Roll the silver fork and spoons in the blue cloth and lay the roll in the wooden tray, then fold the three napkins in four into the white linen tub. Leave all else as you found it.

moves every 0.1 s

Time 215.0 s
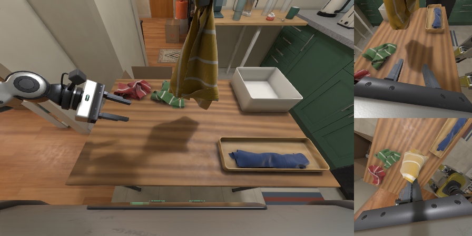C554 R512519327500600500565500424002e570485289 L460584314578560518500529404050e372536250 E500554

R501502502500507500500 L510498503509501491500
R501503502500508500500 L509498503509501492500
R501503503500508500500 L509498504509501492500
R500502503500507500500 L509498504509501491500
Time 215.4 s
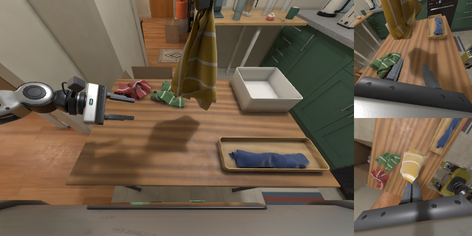C554 R513520328500600500556500417002e571485289 L464583315585546524503542409050e372538249 E500554

R500502502500507499500e499497498 L509498504509501491500
R501502502501508499500 L509499503509502491500
R501502502501508500500 L509498503510502491500
R501503503500507500500 L508498503510501492500
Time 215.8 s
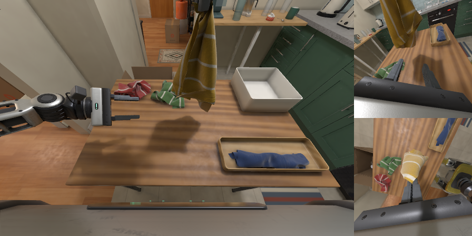C554 R513521329500600500547500412002e570484289 L468582317591531527508553415050e373542251 E500554

R501503503500506500500 L508498503509501493500
R501502502500506500500 L507499503507501493500
R501502502500507500500 L507499502507501492500
R500502502500507500500 L507498502509501492500
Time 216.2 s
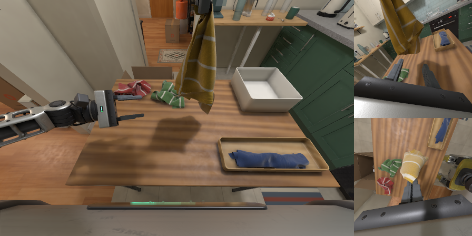C554 R513523330500600500538500407002e570484289 L472582318594517529513561422050e374550250 E500554

R500502502500507500500 L508498502509501492500
R501502502500507500500 L508498503509501491500
R501503503500508500500 L508498503509501491500
R501503503500508500500 L508498502509501491500e515534493
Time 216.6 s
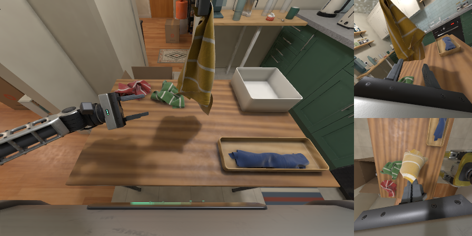C554 R514524331500600500528500404002e570485289 L475581319596501528520569431050e378563248 E500554

R501503502500507500500 L508498502509501491500e518535493
R501502502500507500500 L508498502509501491500e520534494
R501501502500506500500 L506498502507501493500e517526496
L503500501504500496500e509513498
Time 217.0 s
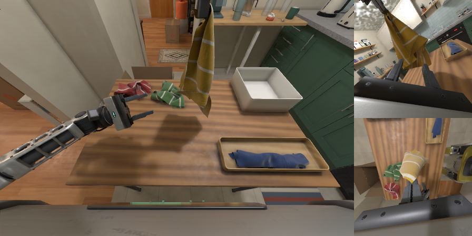C554 R514525332500600500518500402002e570485289 L478580320595485526528575439050e386577246 E500554

R500500500500501500500 L501500500
hold
hold
hold
